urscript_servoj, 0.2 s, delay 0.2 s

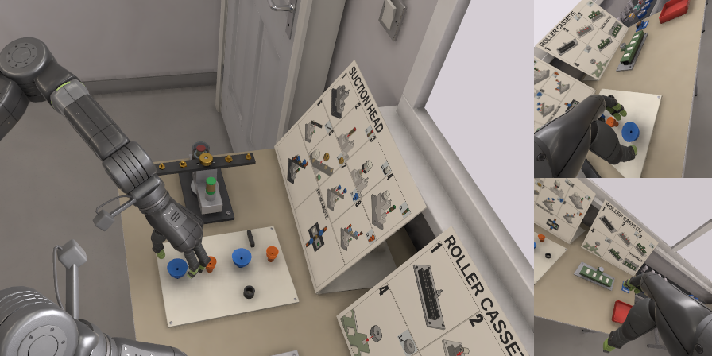R joints 122 29 -55 89 -107 115 -129, 525 -151 292, 0 0 -100, 100 0 0, 96, tips 15 -12 123, 21 106 124, 4 106 125, -13 107 122, -28 104 102. L joints 136 54 -117 111 92 -51 28, 534 191 56, 0 0 -100, -87 50 0, 56, tips 15 -11 124, 24 -82 125, 6 -82 125, -10 -40 66, -21 -39 60. Torso joints 152. Base. Camera 567 -392 954, 13 66 -74, 99 -7 11
servoj([2.1248, 0.5135, -0.9572, 1.5594, -1.8688, 2.0113, -2.2462]) # right
rq_move(0) # right
set_thumb([0.015, -0.012, 0.123]) # right
set_index([0.021, 0.106, 0.124]) # right
set_middle([0.004, 0.106, 0.125]) # right
set_ring([-0.013, 0.107, 0.122]) # right
set_little([-0.028, 0.104, 0.102]) # right
servoj([2.3750, 0.9482, -2.0459, 1.9430, 1.5986, -0.8856, 0.4884]) # left
rq_move(106) # left
set_thumb([0.015, -0.011, 0.124]) # left
set_index([0.024, -0.082, 0.125]) # left
set_middle([0.006, -0.082, 0.125]) # left
set_ring([-0.010, -0.040, 0.066]) # left
set_little([-0.021, -0.039, 0.060]) # left
set_torso([0.152])
set_base([0.000, 0.000, 0.0000])

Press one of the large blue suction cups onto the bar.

servoj([2.3320, 0.9493, -2.0601, 1.9567, 1.5385, -0.8485, 0.5203]) # left
rq_move(143) # left
set_thumb([0.015, -0.018, 0.124]) # left
set_index([0.024, -0.074, 0.125]) # left
set_middle([0.006, -0.074, 0.125]) # left
set_little([-0.022, -0.039, 0.059]) # left
set_base([0.000, 0.000, -0.0004])
